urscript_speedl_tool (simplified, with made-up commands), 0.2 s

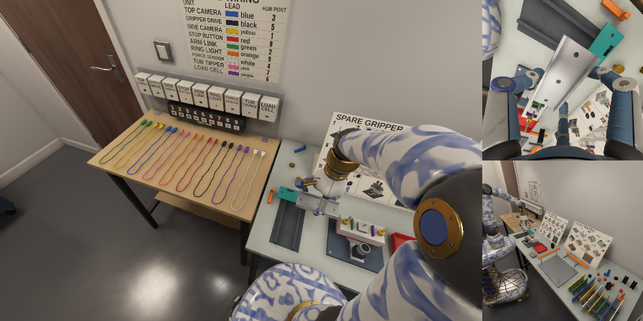R 247 550 317, 0 100 1, 35 -1 94, 76, tips 0 -40 147, 41 26 146, -42 26 146. Base. Camera 1477, 0 75 67, 100 0 0

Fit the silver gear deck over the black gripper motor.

speedl(in_tool([-0.197, -0.002, -0.068, 0.00, 0.00, 0.00]), a=5)
rq_move(143)
set_thumb([0.000, 0.020, 0.000])
set_index([-0.009, -0.025, 0.000])
set_middle([0.009, -0.026, 0.000])
set_base([0.000, 0.000, 0.00])
